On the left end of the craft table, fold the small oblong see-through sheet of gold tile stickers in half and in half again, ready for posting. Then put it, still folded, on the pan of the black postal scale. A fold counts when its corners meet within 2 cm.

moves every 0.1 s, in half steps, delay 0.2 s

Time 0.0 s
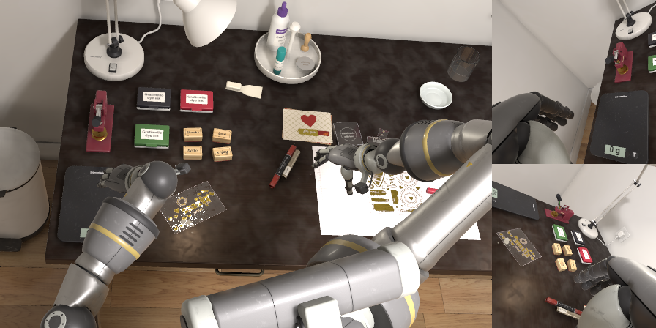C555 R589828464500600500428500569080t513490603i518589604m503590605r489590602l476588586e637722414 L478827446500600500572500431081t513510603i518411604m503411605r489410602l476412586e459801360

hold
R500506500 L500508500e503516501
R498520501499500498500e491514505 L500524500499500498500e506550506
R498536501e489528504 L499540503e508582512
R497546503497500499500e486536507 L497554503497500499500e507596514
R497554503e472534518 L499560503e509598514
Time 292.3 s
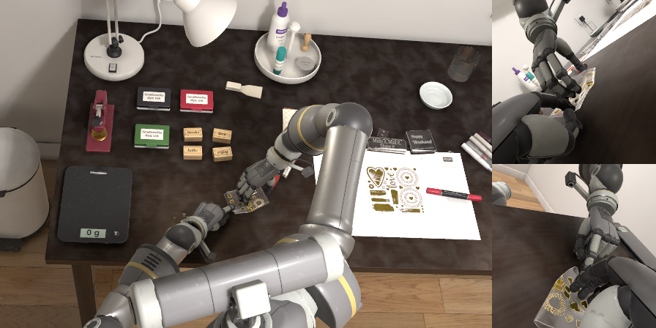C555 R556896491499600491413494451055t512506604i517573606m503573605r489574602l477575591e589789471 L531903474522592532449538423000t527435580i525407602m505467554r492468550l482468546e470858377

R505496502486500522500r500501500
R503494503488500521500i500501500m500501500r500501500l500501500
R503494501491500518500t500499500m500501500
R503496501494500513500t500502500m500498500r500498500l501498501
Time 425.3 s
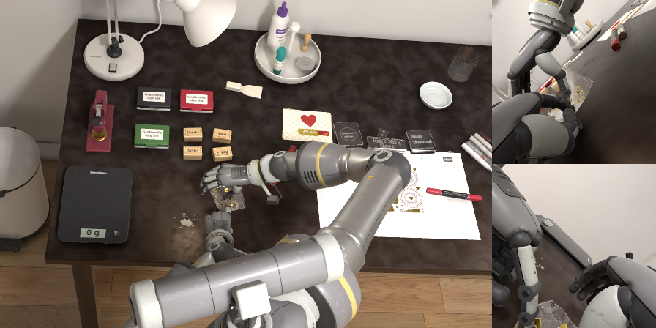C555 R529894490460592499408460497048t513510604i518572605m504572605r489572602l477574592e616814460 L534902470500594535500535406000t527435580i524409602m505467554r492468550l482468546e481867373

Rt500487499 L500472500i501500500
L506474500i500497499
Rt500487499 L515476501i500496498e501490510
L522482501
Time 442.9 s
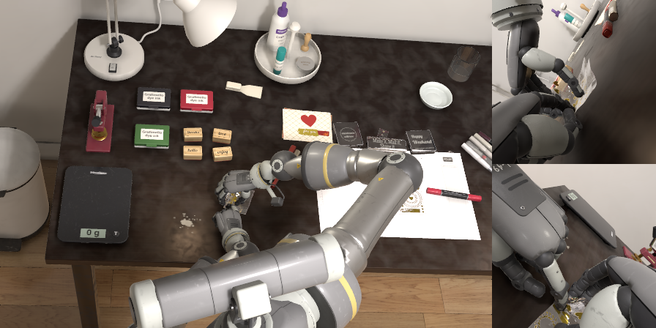C555 R539897486491600500400491502023t513522604i518557605m503557605r489557603l477559592e621810457 L535902471468589533500535406000t527435580i523409602m505467554r492468550l482468546e492865378

Rt499500501 Li500505502
hold
Ri500497499
R500508500501500497500 L498504501499500496500
R500508500501500496500 L498504501499502492500i500504502
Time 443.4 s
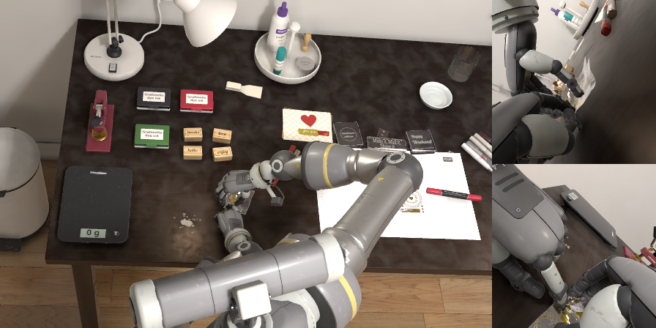C555 R539896486491600500400491502022t513522605i518556606m503557605r489557603l477559592e621810457 L535902471468589533500535406000t527435580i523409602m505467554r492468550l482468546e493865378

R500508500500500494500t498499500 L500504500499504490500
R500508500499500492500 L502502499498504488500i501504501
R500508500500498494500i500498499 L504502501498506488500
R500508500500500494500t499499499 L506500500500506487500
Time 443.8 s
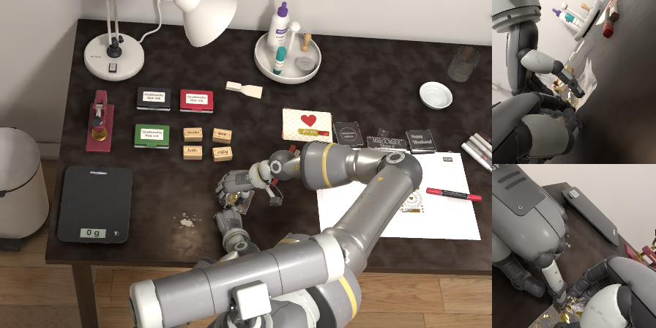C555 R539897486494600501400494502022t513522605i518556605m503557605r489557603l477559592e621810458 L535902471474591533501535406000t527435580i523408603m505467554r492468550l482468546e491866377

R500508500500500494500 L506500498499506485500i501503501
R500508500500500494500 L502500495499504485500i501501500
R498508501499500496500i500502501 L502500493500504487500
R498506501499500496500 L501498491500506487500i501500500
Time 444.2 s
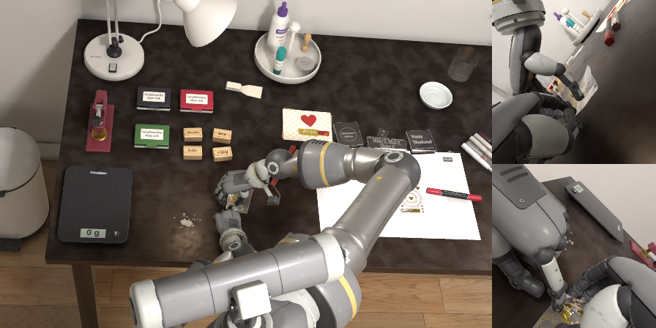C555 R539897486500600501400500502021t512522604i518555604m503557605r489557603l477559592e620810458 L537902470486593534501534406000t527435580i524411603m505467554r492468550l482468546e488867375

R500506500r500499500l500499500 L499498490500506487500i500497499
Rt501500501r500500499l501500500 L496496489500504487500
Ri500503501 L495494487500504489500
Rr500501500l500501500 L495492487499504492500
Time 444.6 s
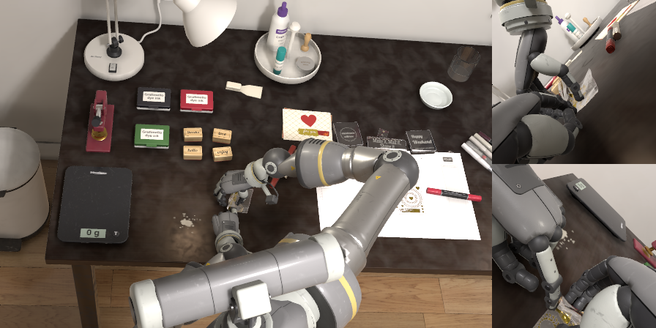C555 R539897486501600500400501502022t512521604i518555605m503556605r489557603l477559592e619810459 L537901468494594534500534406000t527435580i525410603m505467554r492468550l482468546e484869372

L497494491i500499500
Ri500504500
hold
hold
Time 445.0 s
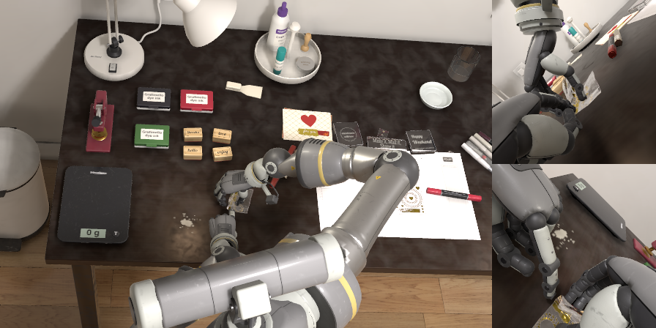C555 R539897486501600500400501502021t512522605i518556605m503557605r489558602l477560592e619810459 L536899466500594534500534406000t527435580i524408602m505467554r492468550l482468546e482869370

Rt501499500i500503501 L510500499501498502500
Ri500502501 L520498497500496506500
L527498499499496509500
L527498505499498509500e526492519
